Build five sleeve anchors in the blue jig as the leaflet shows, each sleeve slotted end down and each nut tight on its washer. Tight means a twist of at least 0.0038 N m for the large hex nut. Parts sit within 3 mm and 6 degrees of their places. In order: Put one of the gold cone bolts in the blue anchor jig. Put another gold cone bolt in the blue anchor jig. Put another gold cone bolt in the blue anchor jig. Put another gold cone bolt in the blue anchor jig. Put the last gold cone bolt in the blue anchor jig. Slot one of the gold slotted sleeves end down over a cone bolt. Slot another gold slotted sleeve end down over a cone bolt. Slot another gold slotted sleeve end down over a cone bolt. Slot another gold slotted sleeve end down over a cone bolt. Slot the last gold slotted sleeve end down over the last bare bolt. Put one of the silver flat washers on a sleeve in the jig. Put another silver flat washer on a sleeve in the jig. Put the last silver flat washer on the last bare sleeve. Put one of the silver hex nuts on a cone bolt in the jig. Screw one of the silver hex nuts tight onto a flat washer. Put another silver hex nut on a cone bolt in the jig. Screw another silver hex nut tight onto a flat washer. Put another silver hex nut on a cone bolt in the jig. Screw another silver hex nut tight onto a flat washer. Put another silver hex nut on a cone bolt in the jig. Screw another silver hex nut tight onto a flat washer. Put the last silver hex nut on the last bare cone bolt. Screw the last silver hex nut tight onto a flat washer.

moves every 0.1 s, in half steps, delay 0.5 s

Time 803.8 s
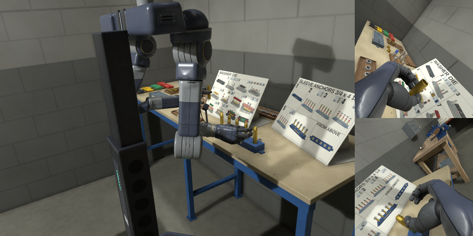C521 R567616507587522544545499411034t515522625i523571625m506571626r490541566l479539560e502594437 L538597607586519547547507412015t514468624i523437625m506438625r490458558l478459552e435592533

R577484470486500530500t500504499i500498500m500498499
R577484468486500530500t500501500i500498500m500499500
R569484471487502526500t500503500m500498500
R558486476489502521500t500500501m500499500l500499500
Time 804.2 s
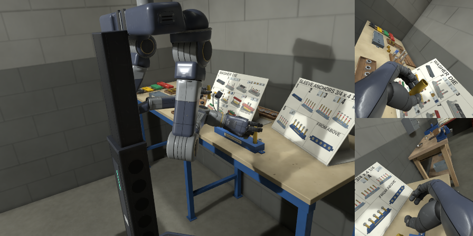C521 R577609500582541540545499410033t515523624i523571625m506570626r490541566l479539560e497592432 L538597607586519547547507412015t514468624i523437625m506438625r490458558l478459552e435592533

R541490484492500516500t500502500i500498500m500498500
R526494490494500510500t500499500i500499500m500501500
R511496493497500505500m500501500
Rm500501500
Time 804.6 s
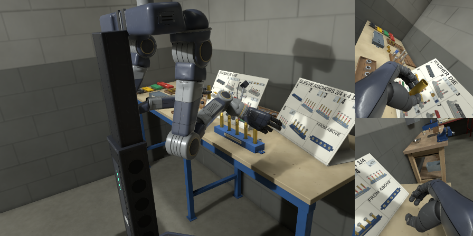C521 R596607492569564534544500410026t515527624i523568625m506568625r490541566l479540560e499595443 L538597607586519547547507412015t514468624i523437625m506438625r490458558l478459552e435592533

hold
R498500499
hold
hold
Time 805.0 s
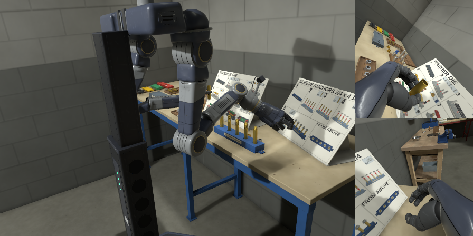C521 R603605490563571531544500410024t515528624i523567625m506567625r490541566l479539560e503597448 L538597607586519547547507412015t514468624i523437625m506438625r490458558l478459552e435592533

hold
R500500498
hold
hold
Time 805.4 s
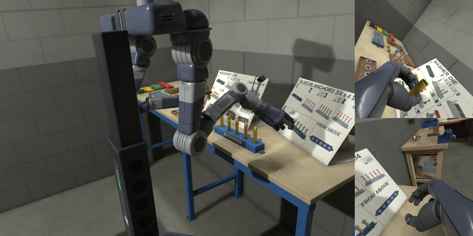C521 R603605489563571531544500410025t515527624i523567625m506568625r490541566l479539560e504597449 L538597607586519547547507412015t514468624i523437625m506438625r490458558l478459552e435592533

hold
L502498491
L506498480
L511500467
L518500455
L524500443
L526500434
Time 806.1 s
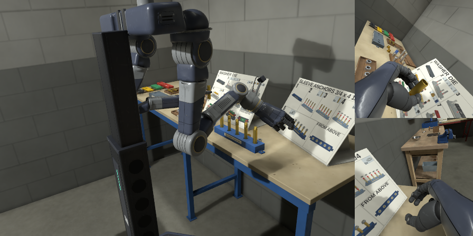C521 R603606489563571531544500410025t515527624i523567625m506568625r490541566l479539560e504597449 L538597607586519547547507412015t514468624i523437625m506438625r490458558l478459552e435592533

L527500432
L527502432m500505497r500499499
L527500432501500498500t500493498m500506497l500500499
L527500430t500494499m500505498
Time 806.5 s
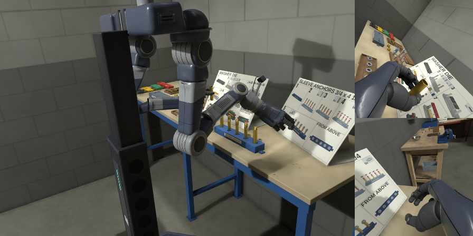C521 R603606489563571531544500410025t515527624i523567625m506568625r490541566l479539560e504597449 L542597597586519547547507412015t514468624i523437625m506438625r490458558l478459552e436592536

L527502430t500493498m500505498
L525502432500502500500t500492498i500502500r499499499l500499499
L525504439t500491497i500503499
L523508447m500506497
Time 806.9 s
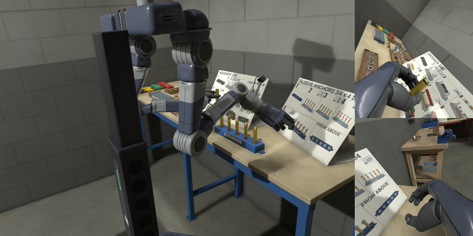C521 R603606489563571531544500410025t515527624i523567625m506568625r490541566l479539560e504597449 L549598582586518548547508412015t514468624i523437625m506439625r490458557l478459552e442595542

L517512459
L511516469t500492498i500502500m499506498
L507520478t500493498i500501500m499505498
L503520487t500494499
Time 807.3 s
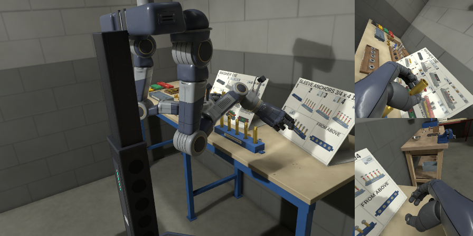C521 R603606489563571531544500410025t515527624i523567625m506568625r490541566l479539560e504597449 L554598567586518547547508412014t514468624i524437625m506439625r490457556l478458551e454597549

L499516494r500501501l501501501
L500514498
L500510498
hold
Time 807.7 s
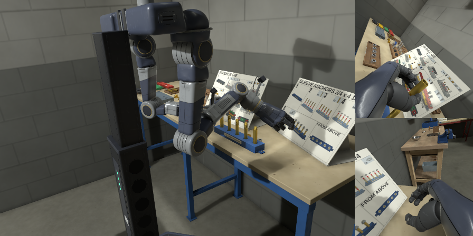C521 R603606489563571531544500410025t515527624i523567625m506568625r490541566l479539560e504597449 L558602560586518547547508412014t514468624i524438625m506439625r489457556l478458551e463597552

L498500499
L498500500
hold
hold
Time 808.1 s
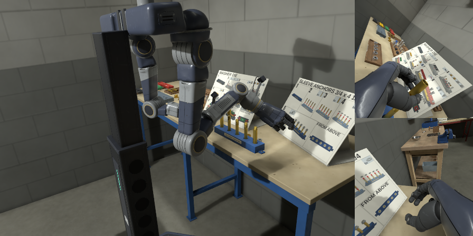C521 R603606489563571531544500410025t515527624i523567625m506568625r490541566l479539560e504597449 L558605559586518547547508412015t514468625i524438625m506439624r490458557l478459552e464597552

hold
L498500500
L498502500t501493498m500504499
L499502502
L497502503
L497502503
L498502500
hold
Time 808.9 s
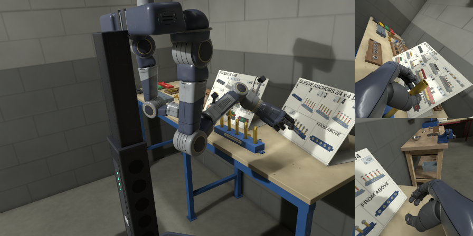C521 R603606489563571531544500410025t515527624i523567625m506568625r490541566l479539560e504597449 L558606559586518547546508412015t514468625i524438625m506439624r490458557l478459552e464597552

hold
hold
hold
hold
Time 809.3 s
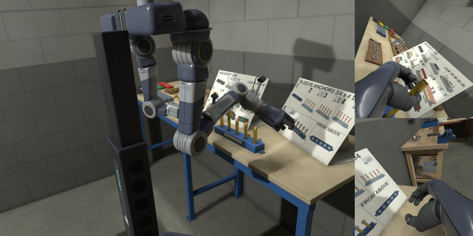C521 R603606489563571531544500410025t515527624i523567625m506568625r490541566l479539560e504597449 L558607559586518547546508412015t515468624i524437625m506439625r490458557l478459552e464597552

hold
L496500501
hold
L496500499
L496502499
L496504499
L498504499
L498506500
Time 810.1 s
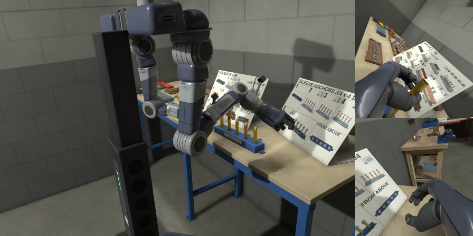C521 R603606489563571531544500410025t515527624i523567625m506568625r490541566l479539560e504597449 L558607559586518547546508412015t515468624i524437625m506439625r490458557l478459552e464597552

L498506500t498494498i499504499
hold
L498500499
hold
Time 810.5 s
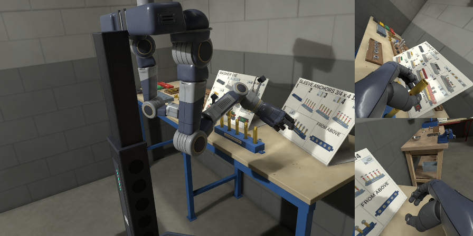C521 R603606489563571531544500410025t515527624i523567625m506568625r490541566l479539560e504597449 L558608559586518547546508412015t515468624i524437625m506439625r490458557l478459552e463597552

hold
hold
L498500500
hold
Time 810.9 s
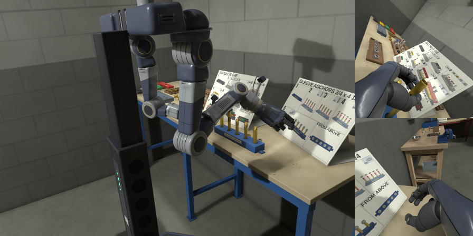C521 R603606489563571531544500410025t515527624i523567625m506568625r490541566l479539560e504597449 L558609559586518547546508412015t514468624i523438625m506439625r490458557l478459552e463597552

L498502500
L498504500t501493499i500502500
L498504500
L498508499
L498512499499500502500
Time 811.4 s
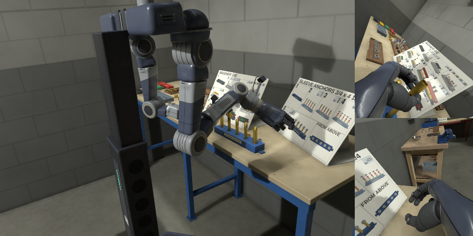C521 R603606489563571531544500410025t515527624i523567625m506568625r490541566l479539560e504597449 L557609559586518547546508412015t514468624i523438625m506439625r490458557l478459552e464597552

L498514500
L498516500500500500500
L498518500
L498520500
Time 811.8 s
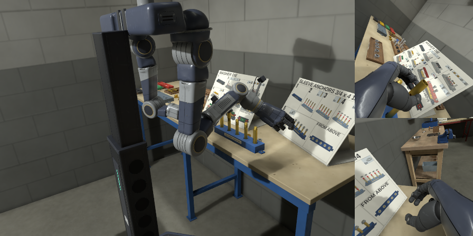C521 R603606489563571531544500410025t515527624i523567625m506568625r490541566l479539560e504597449 L558610559586518547546508412015t514468625i524438626m506439625r490458557l478459552e464597552

L498522500
L498522499
L498520499
L498520500
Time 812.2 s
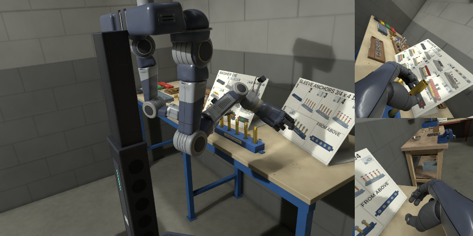C521 R603606489563571531544500410025t515527624i523567625m506568625r490541566l479539560e504597449 L558613559586519547546508412015t514468625i524438626m506439625r490458557l478459552e464597552

L498520500
L498520500
L498520500
L498518500
